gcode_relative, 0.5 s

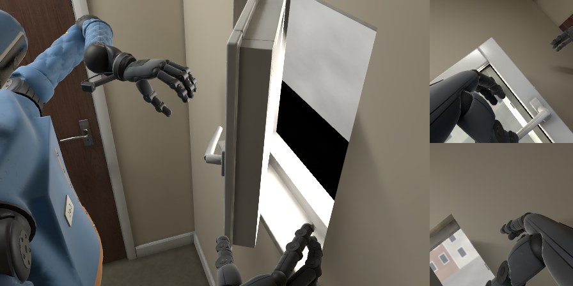R 402 -416 1651, 53 84 -10, 82 -48 31, 96, tips 17 -13 122, 29 106 124, 6 107 125, -18 107 121. L 388 21 1631, 52 -48 -71, -50 50 -71, 60, tips 17 -8 123, 27 -85 125, 6 -85 125, -16 -85 121. Camera 232 -714 2060, 26 77 -59, 95 -32 0

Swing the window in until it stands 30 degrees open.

T1 G91 G1 X0.4 Y0.4 Z0.0
T2 G91 G1 X-6.3 Y4.2 Z7.1 A0.0 B-0.1 C-0.9 S59.6
